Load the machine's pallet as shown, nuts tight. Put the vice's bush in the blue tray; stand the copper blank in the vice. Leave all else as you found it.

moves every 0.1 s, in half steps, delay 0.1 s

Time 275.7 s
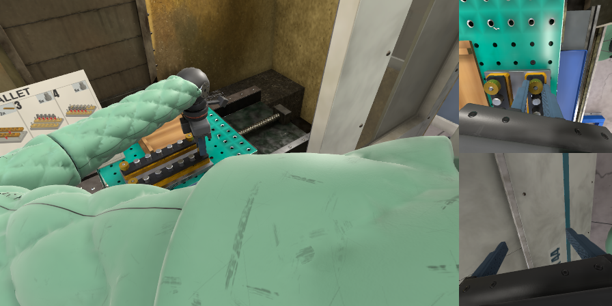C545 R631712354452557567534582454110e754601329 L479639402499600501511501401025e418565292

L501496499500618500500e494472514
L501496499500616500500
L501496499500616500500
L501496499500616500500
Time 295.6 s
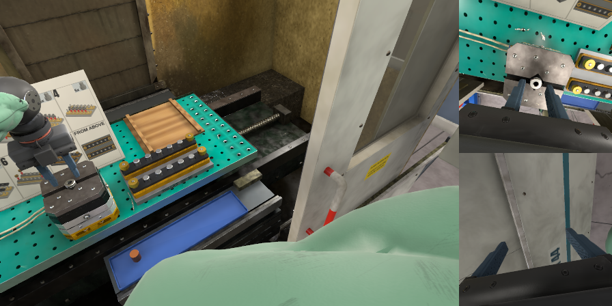C545 R631712354452557567534582454110e754601330 L401619359499600499584501555038e408540234

L504506499
L506518497
L504520499
L503516500
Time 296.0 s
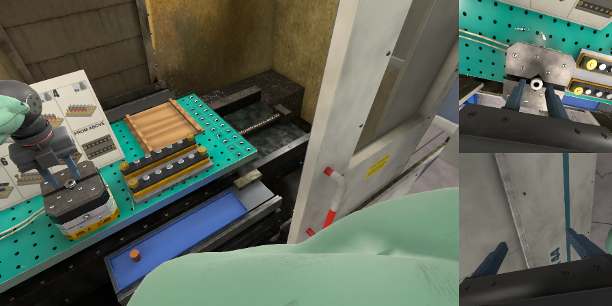C545 R631712354452557567534582454110e754601330 L401622358500600499584501555038e408541234

hold
hold
hold
L504496499500500500462
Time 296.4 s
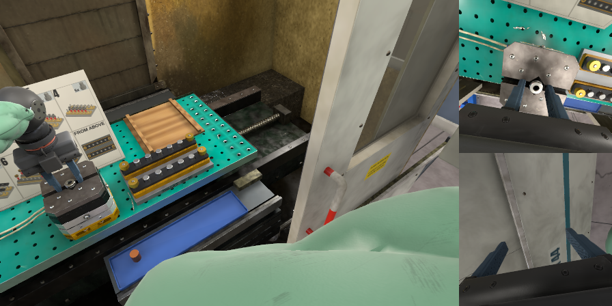C545 R631712354452557567534582454110e754601330 L401623359500600499584501554038e408542234

hold
hold
hold
hold
